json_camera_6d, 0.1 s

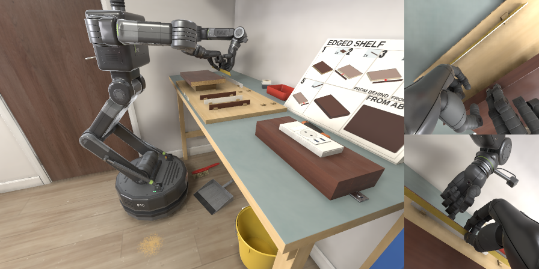R 104 -402 1085, 49 69 54, 81 -59 2, 0, tips 15 40 124, 23 53 125, 6 52 126, -10 43 56, -22 42 51. L 110 -423 1127, -86 50 -2, -42 -73 -54, 18, tips 17 -24 106, 17 -70 108, 7 -43 74, -10 -40 66, -22 -39 60. Base. Camera 1147, -3 -87 -49
{"right": {"position": [0.104, -0.402, 1.085], "rotation": [-0.327, -0.424, 0.844, 0.809, -0.587, 0.018], "gripper": 0.000, "thumb": [0.015, 0.040, 0.124], "index": [0.023, 0.053, 0.125], "middle": [0.006, 0.052, 0.126], "ring": [-0.010, 0.043, 0.056], "little": [-0.022, 0.042, 0.051]}, "left": {"position": [0.110, -0.423, 1.127], "rotation": [0.286, 0.461, -0.840, -0.416, -0.730, -0.543], "gripper": 0.018, "thumb": [0.017, -0.024, 0.106], "index": [0.017, -0.070, 0.108], "middle": [0.007, -0.043, 0.074], "ring": [-0.010, -0.040, 0.066], "little": [-0.022, -0.039, 0.060]}, "base": [0.000, 0.000, 0.000]}

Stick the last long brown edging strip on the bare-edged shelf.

{"right": {"position": [0.104, -0.402, 1.085], "rotation": [-0.327, -0.423, 0.845, 0.810, -0.587, 0.019], "gripper": 0.000, "thumb": [0.015, 0.049, 0.121], "index": [0.023, 0.048, 0.123], "middle": [0.006, 0.045, 0.122], "ring": [-0.010, 0.043, 0.055], "little": [-0.022, 0.042, 0.050]}, "left": {"position": [0.110, -0.423, 1.127], "rotation": [0.287, 0.461, -0.840, -0.416, -0.730, -0.543], "gripper": 0.018, "thumb": [0.017, -0.024, 0.106], "index": [0.016, -0.070, 0.108], "middle": [0.007, -0.043, 0.073], "ring": [-0.010, -0.040, 0.065], "little": [-0.022, -0.039, 0.060]}, "base": [0.000, 0.000, 0.000]}
